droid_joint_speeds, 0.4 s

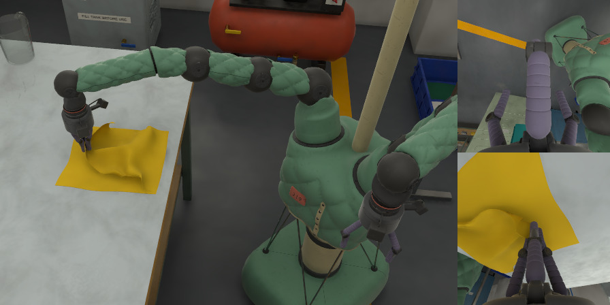R joints 24 62 -9 37 -18 84 -67, 653 -509 863, -2 2 -100, 70 -71 -3, 4. L joints 3 -8 3 112 -21 73 4, 369 301 1046, 0 0 -100, 0 -100 0, 102. Torso joints 95. Camera 1048 569 2027, -46 -50 -73, -77 64 4

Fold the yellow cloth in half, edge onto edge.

[0.01, -0.02, 0.04, 0.05, -0.07, -0.22, 0.03, 0.93, 0.00, 0.00, 0.00, 0.00, 0.00, 0.00, 0.00, 0.00, 0.000]
